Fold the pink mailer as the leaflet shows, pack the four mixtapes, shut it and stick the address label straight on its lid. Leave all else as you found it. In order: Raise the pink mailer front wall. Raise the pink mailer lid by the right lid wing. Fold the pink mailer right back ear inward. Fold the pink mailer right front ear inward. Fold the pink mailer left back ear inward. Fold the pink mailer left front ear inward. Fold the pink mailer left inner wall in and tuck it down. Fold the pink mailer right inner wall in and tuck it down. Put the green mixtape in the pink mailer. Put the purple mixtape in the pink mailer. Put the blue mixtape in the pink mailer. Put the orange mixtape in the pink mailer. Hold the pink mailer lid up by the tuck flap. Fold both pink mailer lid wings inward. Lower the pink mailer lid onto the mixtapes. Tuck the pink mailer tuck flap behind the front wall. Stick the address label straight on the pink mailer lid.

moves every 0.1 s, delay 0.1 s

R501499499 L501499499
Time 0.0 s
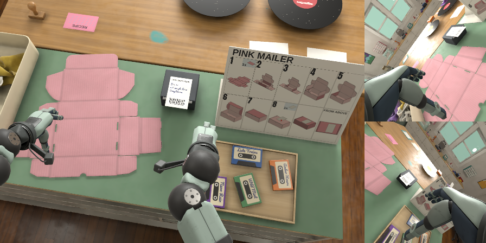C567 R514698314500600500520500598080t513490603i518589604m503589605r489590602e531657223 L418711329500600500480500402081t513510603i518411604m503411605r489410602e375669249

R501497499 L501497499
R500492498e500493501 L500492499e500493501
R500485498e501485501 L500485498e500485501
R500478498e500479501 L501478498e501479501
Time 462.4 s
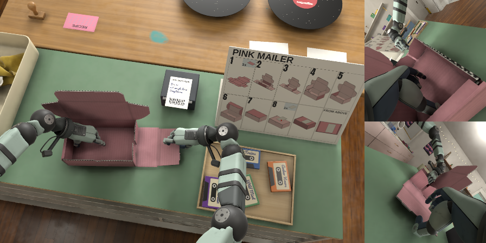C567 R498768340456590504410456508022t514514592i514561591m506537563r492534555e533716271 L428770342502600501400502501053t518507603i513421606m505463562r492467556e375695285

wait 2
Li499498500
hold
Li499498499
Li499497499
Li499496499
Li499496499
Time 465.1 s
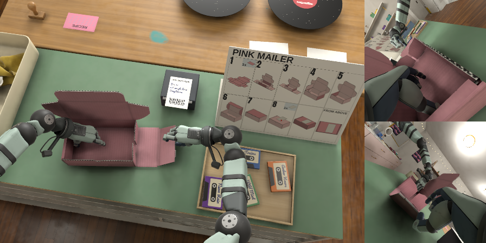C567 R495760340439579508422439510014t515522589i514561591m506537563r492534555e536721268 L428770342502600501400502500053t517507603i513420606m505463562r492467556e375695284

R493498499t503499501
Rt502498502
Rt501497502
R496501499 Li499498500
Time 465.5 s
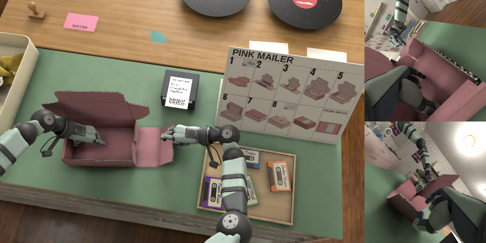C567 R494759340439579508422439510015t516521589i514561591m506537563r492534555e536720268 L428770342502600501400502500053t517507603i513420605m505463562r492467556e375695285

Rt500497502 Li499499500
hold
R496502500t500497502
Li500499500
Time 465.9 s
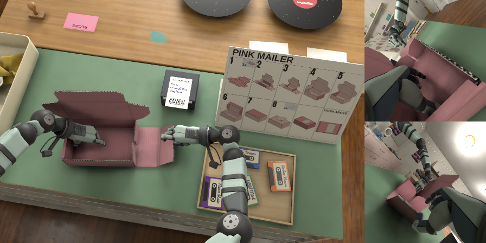C567 R494759340439579508422439510017t515519590i514561591m506537563r492534555e536719268 L428770342502600501400502501053t517507603i513420606m505463562r492467556e375695285

Rt500498501 Li499500500
Rt499498501 Li499500500
Rt499499501 Li499500500
Li500500501
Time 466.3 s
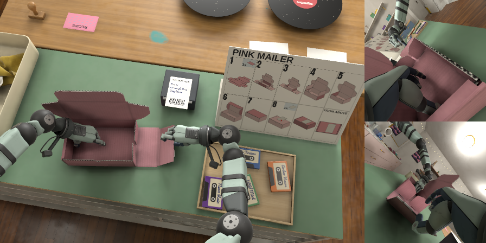C567 R494759340439579508422439510019t515517591i514561591m506537563r492534555e536719268 L428770342502600501400502501053t517507603i513420606m505463562r492467556e375695285

hold
Rt499500501
Li500499499
Rt500501500 Li500497499
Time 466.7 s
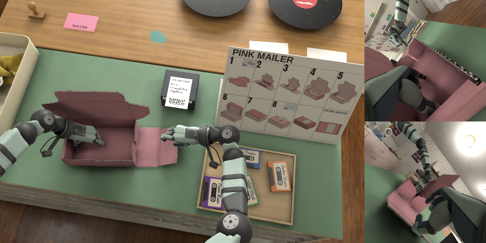C567 R493759340439579507422439510020t514516592i514561591m506537563r492534555e536720268 L428770342502600501400502500052t517507603i513421607m505463562r492467556e375695284

Rt500501499 Li499496498
Li499495498
hold
hold
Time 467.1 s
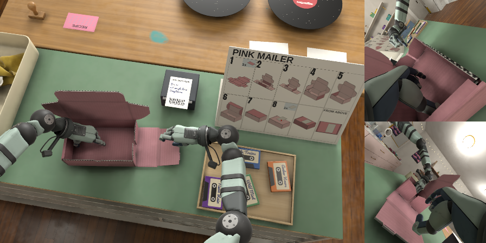C567 R493759340439579507422438510019t514517591i514561591m506537563r492534555e536720268 L428770342502600501400502500053t517507603i513419605m505463562r492467556e376695284

L498514498i500496499
Li500497500
Li500498500
Li500499500
hold
Lt502500500
Li500499500
Lt501500500i499500500
Lt499500500
Li499501501
R499499500
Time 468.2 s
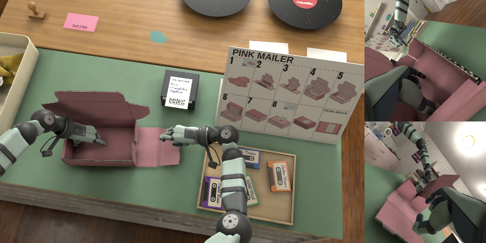C567 R493759339439579507422438510019t514518591i514561591m506537563r492534555e536720268 L428770342502600501400502501053t517507603i513420606m505463562r492467556e375695285

R497496501 Lt502500500i500501500
R495493501500500499500 Lt499500500
R493489500 Lt501500500i500500499
R491486500500501498500 Lt499499500
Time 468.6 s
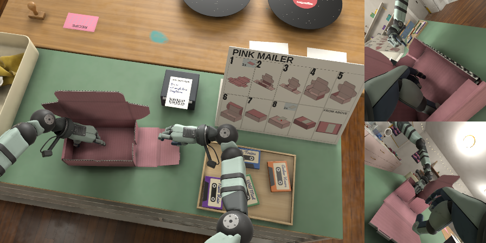C567 R491756340439579507421439510019t514518591i514561591m506537563r492534555e537717268 L428770342502600501400502501053t518507603i513420605m505463562r492467556e375695285

R488485500499501496500 Lt502499500
R485486501499500495500 Lt499499500i500501501
R483486501499500494500 Lt502499500
R482487501499500493500 Lt499499500i500502501
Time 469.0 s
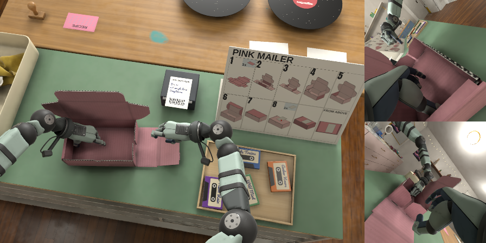C567 R486750340445583507418444511019t514518591i514561591m506537563r492534555e537707268 L428770342502600501400502500053t518507603i513419606m505463562r492467556e375695285

R481487501499500492500 Lt501500500i500503500
R482489501499500492500 Lt499500500
R485492501499500493500 Lt501499500
R489496501499500495500 Li500503501
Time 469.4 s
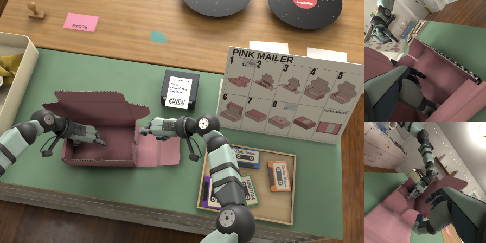C567 R479746340454589506412454512019t514518591i514561591m506537563r492534555e533697269 L428770342502600501400502500054t518508602i513420605m505463562r492467556e375695285

Lt499499500
Lt501499500i500504501
Lt499499500i500505501
R500500500
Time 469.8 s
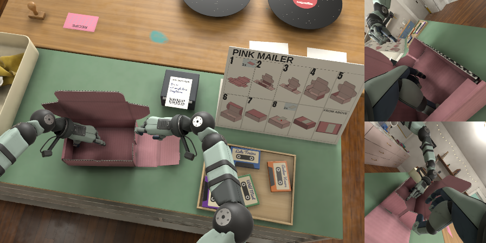C567 R478745340456590505411456512019t514518591i514561591m506537563r492534555e532696269 L428770342502600501400502500053t518508602i513420606m505463562r492467556e375695285

Lt501499501
hold
Lt500499501
Lt499499500
R500502501
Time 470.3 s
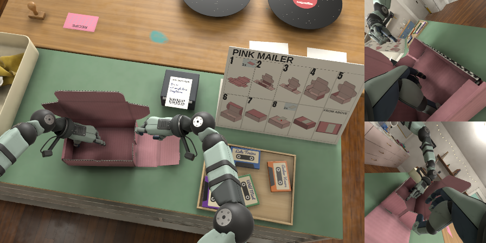C567 R478745340456590505411456512019t514518591i514561591m506537563r492534555e532696269 L429770342502600501400502500053t518508603i513420606m505463562r492467556e375695285

R500502502 Lt500499500
Lt501498501
hold
Lt500498501
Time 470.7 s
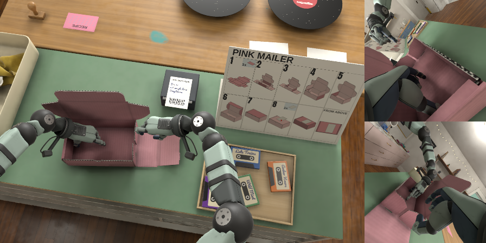C567 R478746340456590505411456512019t514518591i514561591m506537563r492534555e532696270 L429770342502600501400502500053t518508603i513420606m505463562r492467556e375695285

Lt500498500
Lt500499500
Lt499499499
Lt499499500
hold
Lt499499500
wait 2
Lt502499501
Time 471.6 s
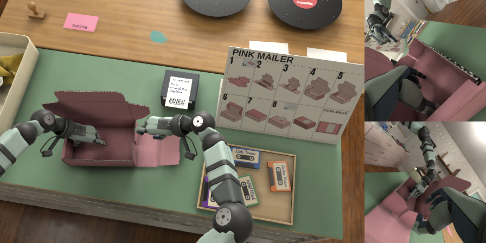C567 R478745340456590505411456512019t514518591i514561591m506537563r492534555e532696270 L428770342502600501400502500053t517508603i513420606m505463562r492467556e375695284

Lt500499501
hold
hold
Lt500499500
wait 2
Li500503501
Lt500499500
hold
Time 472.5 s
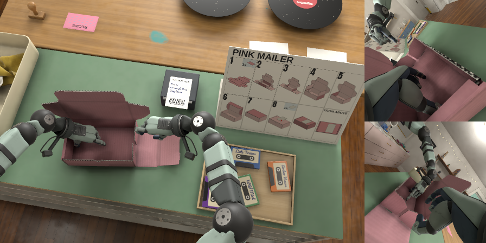C567 R478745340456590505411456512019t514518591i514561591m506537563r492534555e532696270 L428770342502600501400502500053t518507603i513420606m505463562r492467556e375695285

Li500503500
Li500502500
hold
Li500501500
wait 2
R511503502500499498500
R523506503500499497500 Lt500499500
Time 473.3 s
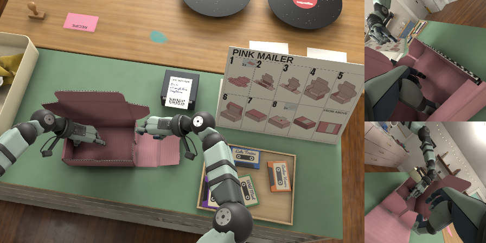C567 R478746340456590505411456511019t514518591i514561591m506537563r492534555e532697270 L428770342502600501400502500053t517507603i513420606m505463562r492467556e376695285

R531512502499499495500 Li500502500
R535518500499498494500
R534524499499498494500 Li500503501
R530528499499499493500
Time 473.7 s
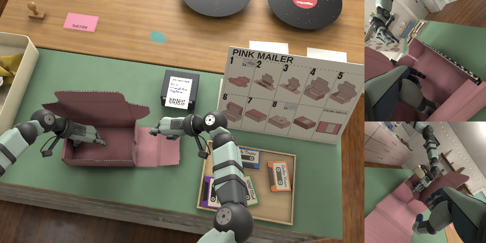C567 R492751341463593504408463510019t514518591i514561591m506537563r492534555e533701270 L428770342502600501400502500053t517507603i513419605m505463562r492467556e376695285

R523531500499499493500 Li500504501
R516532500499499493500
R508528500500499495500
R502523500500500497500
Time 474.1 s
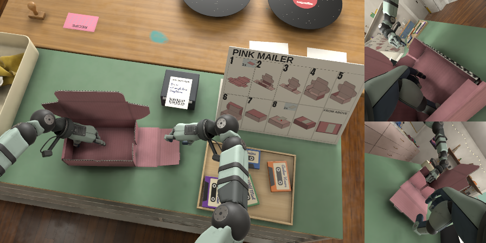C567 R501764340472596502405472509019t514517591i514561591m506537563r492534555e532707272 L428770342502600501400502500053t518507603i513420606m505463562r492467556e375695284

R499519500500500498500
R498516499500500498500
R498511499500500498500
R498507500 Li500504501
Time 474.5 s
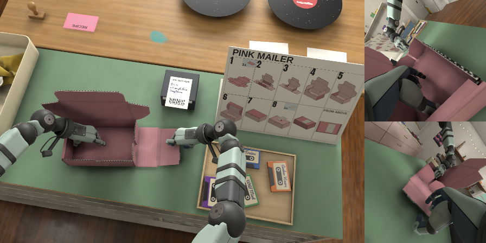C567 R502772340474597502404474509019t514518591i514561591m506537563r492534555e531710273 L428770342502600501400502500053t518508603i513420606m505463562r492467556e375695285

R498504500
hold
hold
Ri500500501
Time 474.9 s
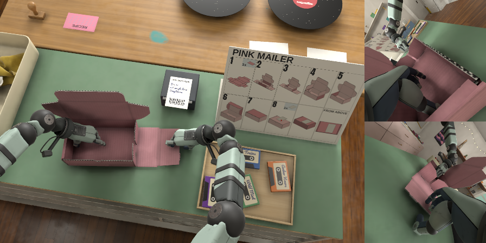C567 R501773340475597502403475509019t514517590i514561591m506537563r492534555e530710273 L428770342502600501400502500053t517507603i513420606m505463562r492467556e375695285

hold
Li500503500
hold
hold
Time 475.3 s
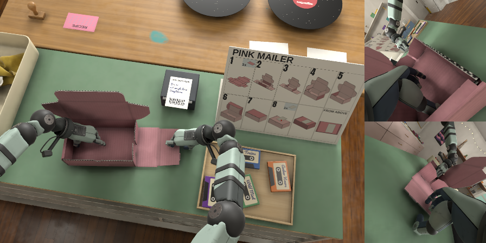C567 R501773340475597502403475509019t514518590i514561592m506537563r492534555e530710273 L428770342502600501400502500053t517508603i513420605m505463562r492467556e375695285

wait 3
Li500504501
hold
Li500505501
Li501505501
Ri500500499
hold
hold
Li500506501
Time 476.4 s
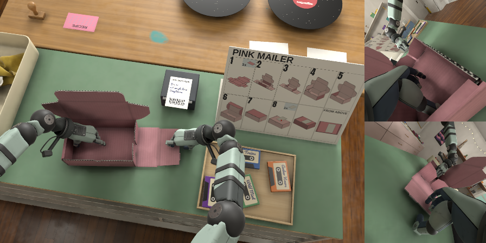C567 R501773340476597502403475509018t514518590i514561591m506537563r492534555e530710273 L428770342502600501400502500053t517508603i513420606m505463562r492467556e375695285

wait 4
Rt499500501
hold
hold
hold
R497503500
R496503500 Li501505501
R494504500t500500501
R493504500499500500500
R492504500
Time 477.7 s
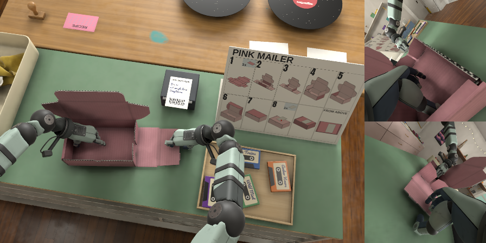C567 R500773340476597502403476509018t513518590i514561591m506537563r492534555e530709273 L428770342502600501400502500053t517508603i513420606m505463562r492467556e375695285

R492504500
R492504500
R491504500
R491504500t501500501
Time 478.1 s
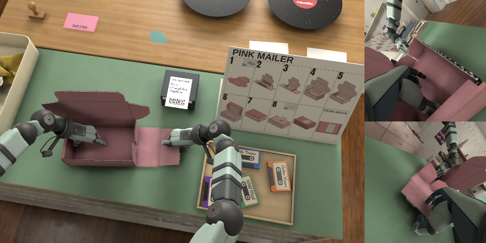C567 R498773340476597502403476509019t513518590i514561591m506537563r492534555e529708274 L428770342502600501400502500053t517508603i513420606m505463562r492467556e375695285

R492503500
R492503499500500501500
R491503499500500502500
R492502499t501500501
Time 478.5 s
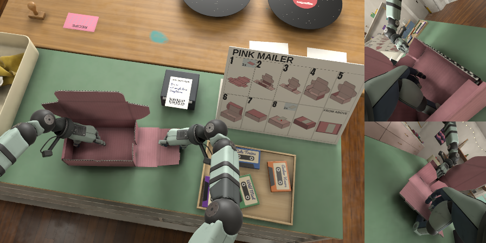C567 R495773340476597503403476509019t513517591i514561591m506537563r492534555e529707274 L428770342502600501400502500053t518508603i513420606m505463562r492467556e375695285

hold
R496503500i500500501
hold
Rt501501501
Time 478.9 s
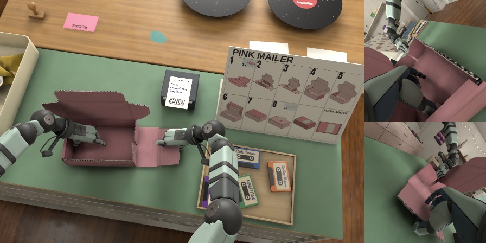C567 R493773340475597503404475509019t514517591i514561591m506537563r492534555e528707274 L428770342502600501400502500053t518508603i513420606m505463562r492467556e375695285

hold
hold
hold
hold
Rt501501500
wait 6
Li500506501
hold
hold
hold
Li500505501
hold
hold
Rt500501501
hold
hold
Rt500501500 Li500504501
hold
hold
Li500503500
Li500502500
R499500500499500501500
R499498500499501502500 Li500501500
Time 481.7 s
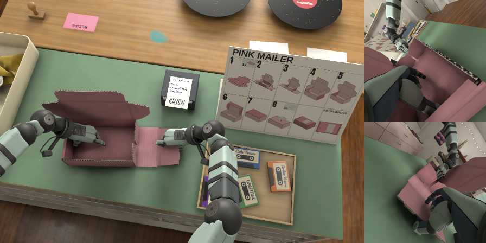C567 R493773340475597502404474509018t514518591i514561592m506537563r492534555e528707274 L428770342502600501400502500053t517507603i513420606m505463562r492467556e375695285

R499493500500502502500t501500500
R498487499500502501500 Li500501500
R497483499500502501500
R495483500
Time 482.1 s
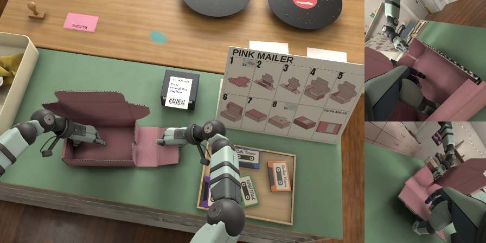C567 R493768340473596503405472511018t514518591i514561592m506537563r492534555e530704272 L428770342502600501400502500053t518507603i513419606m505463562r492467556e375695284

R492482500e503487496 Li500502501
R490480500
R487478499500500499500
R484479500t499500500
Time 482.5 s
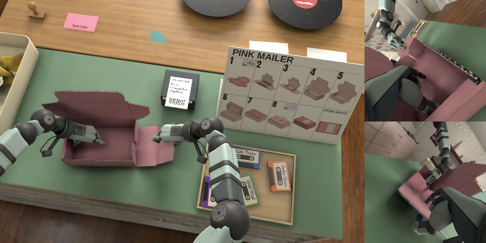C567 R489760340473596503405472512019t514517591i514561592m506537563r492534555e531697271 L428770342502600501400502500053t518507603i513420606m505463562r492467556e375695284

R481481501500500498500
R481483502 Li500501500
R480485503500500498500 Li500500499
R478486502499500498500t500501499
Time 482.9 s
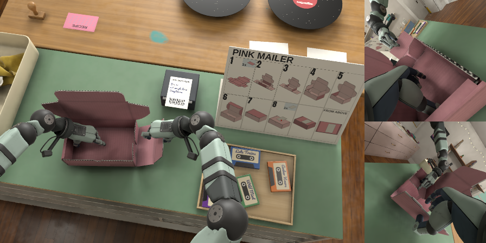C567 R480751340475597503404475512019t514517591i514561592m506537563r492534555e528691271 L428770342502600501400502500053t517507603i513419606m505463562r492467556e375695285

R479489501499500498500 Li500499500
R482492501500500498500
R488496501t500501500 Li500501500
hold
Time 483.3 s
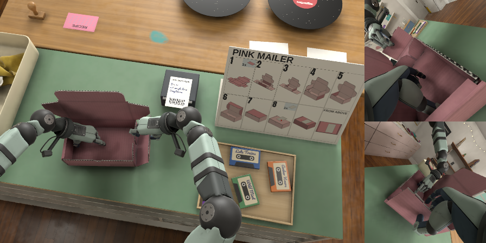C567 R474748340478597503403477512019t514517590i514561592m506537563r492534556e524687272 L428770342502600501400502500053t517507603i513419606m505463562r492467556e376695285

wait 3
Li500502501
Li501503501
Li501504501
hold
Li501505501
hold
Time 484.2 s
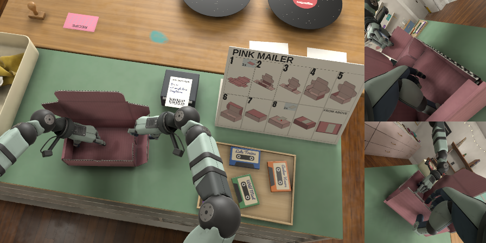C567 R474748340478597503403477512019t514517590i514561592m506537563r492534555e524687272 L428770342502600501400502500054t518508603i513420605m505463562r492467556e376695285

Rt500502500 Li501506501
hold
Li500506502
hold
Li500506501
hold
Rr500499500 Li501504500
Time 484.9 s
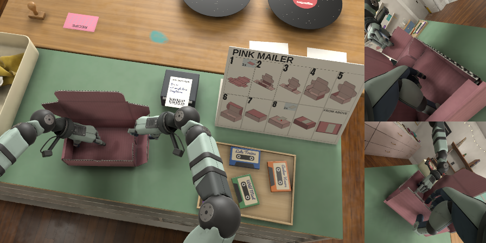C567 R474748340478597503403477512019t514517590i514561592m506537563r492534555e524687272 L428770342502600501400502500053t518508603i513420606m505463562r492467556e375695285

hold
Li500504501
hold
hold
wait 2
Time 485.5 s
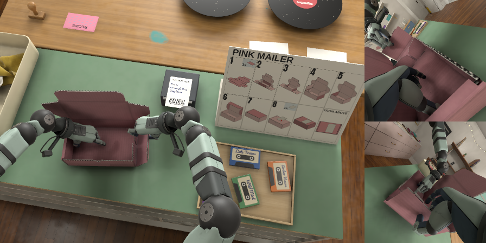C567 R474748340478597503403477512019t514517590i514561592m506537563r492533556e524687272 L428770342502600501400502500053t517508603i513420606m505463562r492467556e375695285

Li501503500
Rt500503500
hold
Li500503501
Rr500501500
R498500501 Li500504501
R495496501500499500500
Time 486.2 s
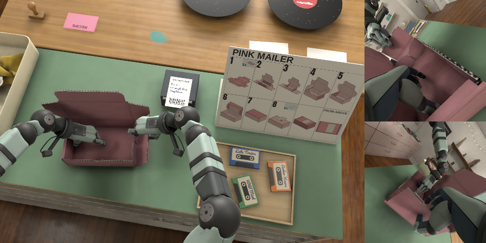C567 R474748340478597503403477512019t514517591i514561592m506537563r492534555e524687272 L428770342502600501400502500053t517507603i513419606m505463562r492467556e375695285

R490492501500498500500
R486490501500498500500r500499500
R483491501500498500500 Li500503501
R480493501
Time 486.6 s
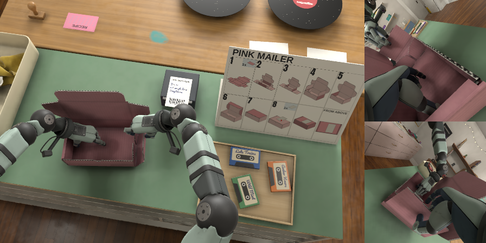C567 R470745341478597502403478510018t514518591i514561592m506537563r492534556e521685273 L428770342502600501400502500053t518507603i513420606m505463562r492467556e375695285

R479496502499499499500
R479498502t500502499 Li500502500
R479499502
R479500501t500501499 Li500501500
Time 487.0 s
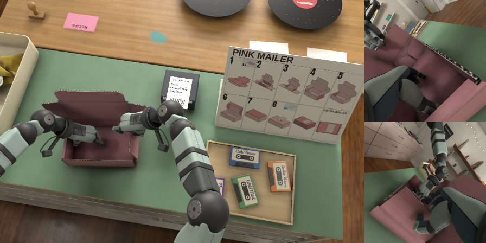C567 R461743341479598501403479508017t514519591i514561592m506537563r492533556e516685275 L428770342502600501400502500053t518507603i513419606m505463562r492467556e375695285

R478502501 Li500501500
R478506500500500499500t500499500
R480509500
R482512500500500500500
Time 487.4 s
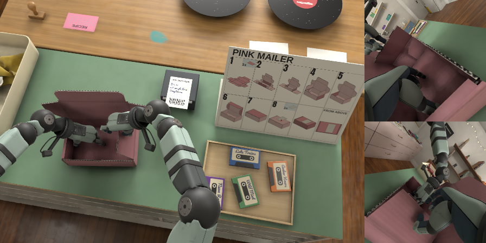C567 R452744341479598501403479508018t514518590i514561592m506537563r492533556e511685277 L428770342502600501400502500053t517507603i513419606m505463562r492467556e376695285

R485515500500500501500
R489519500500500502500
R493520501500500502500
R497517500500500502500
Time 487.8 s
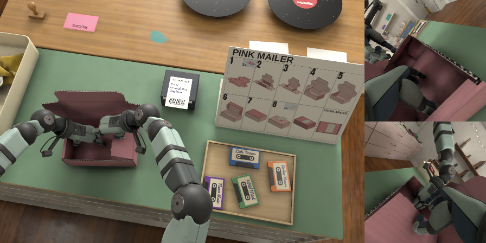C567 R447751341478597501403478508018t513518590i514561592m506537563r492533556e509689279 L428770342502600501400502500053t517507603i513419606m505463562r492467556e376695285

R500512500501500502500
R501508499
Rt501499501 Li501502500
hold
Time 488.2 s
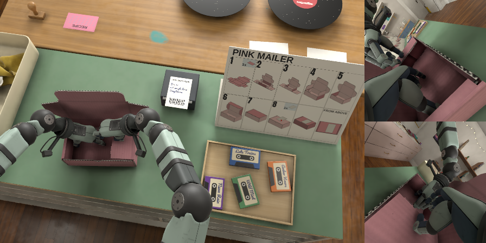C567 R446755341476597502403476508017t513519590i514561592m506537563r492533556e509691279 L428770342502600501400502500053t517507603i513419606m505463562r492467556e376695284

Rt501498501
hold
Li500504501
Rt501499500
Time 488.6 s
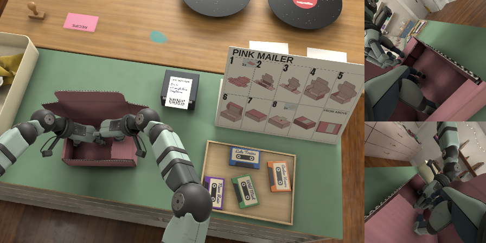C567 R446755341476597502403476508019t513518591i514561592m506537563r492533556e510691279 L428770342501600501400501500053t518507603i513419605m505463562r492467556e376695284

Li500505502
Li500506501
Lt499499500i500506501
Rt502499500
hold
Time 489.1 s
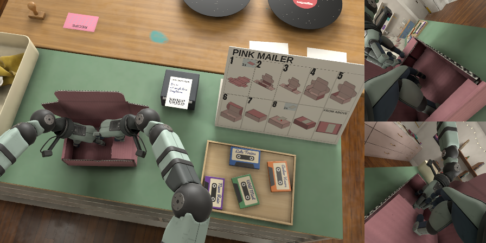C567 R446755341476597502403476508019t514517591i514561592m506537563r492533556e510691279 L428770342502600501400502500054t517508602i513419606m505463562r492467556e375695284

R500501501
Li501506501
Rt501500500
Lt500498501
Lt499498501
hold
R500501500
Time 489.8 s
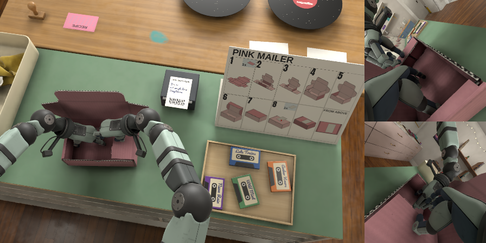C567 R446755341476597502403476508019t514517590i514561592m506537563r492533556e509691279 L428770342502600501400502500053t517508603i513420606m505463562r492467556e376695285

hold
hold
Lt498499499
Rt500500499
Rt499500500 Lt498498500
